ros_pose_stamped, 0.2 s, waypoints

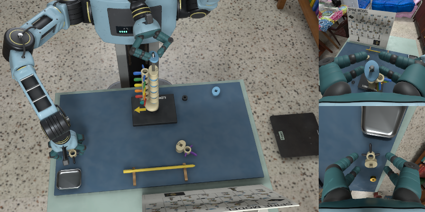R 550 -259 71, -11 -2 -99, 17 -99 0, 58, tips 19 -37 131, 19 37 131, -19 37 131, -19 -37 131. L 398 54 345, 83 22 -50, 26 -97 0, 19, tips 19 20 107, 19 -16 106, -19 -22 109, -19 22 109. Base. Camera 1106 1 1219, -53 5 -85, 8 100 1
right_pose: {position: {x: 0.5502, y: -0.2589, z: 0.0709}, orientation: {x: 0.995, y: 0.086, z: -0.055, w: 0.005}}
right_gripper: {position: 0.0583}
right_thumb: {thumb_x: 0.0187, thumb_y: -0.0372, thumb_z: 0.1307}
right_index: {index_x: 0.0186, index_y: 0.0373, index_z: 0.1309}
right_middle: {middle_x: -0.0186, middle_y: 0.0370, middle_z: 0.1312}
right_ring: {ring_x: -0.0186, ring_y: -0.0366, ring_z: 0.1308}
left_pose: {position: {x: 0.3979, y: 0.0544, z: 0.3450}, orientation: {x: -0.860, y: -0.111, z: -0.493, w: 0.067}}
left_gripper: {position: 0.0191}
left_thumb: {thumb_x: 0.0185, thumb_y: 0.0198, thumb_z: 0.1072}
left_index: {index_x: 0.0186, index_y: -0.0155, index_z: 0.1059}
left_middle: {middle_x: -0.0186, middle_y: -0.0221, middle_z: 0.1092}
left_ring: {ring_x: -0.0186, ring_y: 0.0221, ring_z: 0.1091}
base: {forward: 0.0000, left: 0.0000, turn_left: 0.000}

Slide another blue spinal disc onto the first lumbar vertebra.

right_pose: {position: {x: 0.5499, y: -0.2588, z: 0.0712}, orientation: {x: 0.995, y: 0.086, z: -0.055, w: 0.005}}
right_thumb: {thumb_x: 0.0187, thumb_y: -0.0379, thumb_z: 0.1305}
right_index: {index_x: 0.0186, index_y: 0.0380, index_z: 0.1307}
right_middle: {middle_x: -0.0186, middle_y: 0.0371, middle_z: 0.1312}
right_ring: {ring_x: -0.0186, ring_y: -0.0363, ring_z: 0.1308}
left_pose: {position: {x: 0.3984, y: 0.0498, z: 0.3450}, orientation: {x: -0.866, y: -0.014, z: -0.500, w: 0.005}}
left_gripper: {position: 0.0187}
left_thumb: {thumb_x: 0.0185, thumb_y: 0.0195, thumb_z: 0.1070}
left_index: {index_x: 0.0186, index_y: -0.0151, index_z: 0.1051}
left_middle: {middle_x: -0.0186, middle_y: -0.0152, middle_z: 0.1056}
left_ring: {ring_x: -0.0186, ring_y: 0.0153, ring_z: 0.1055}
base: {forward: 0.0002, left: 0.0000, turn_left: 0.000}
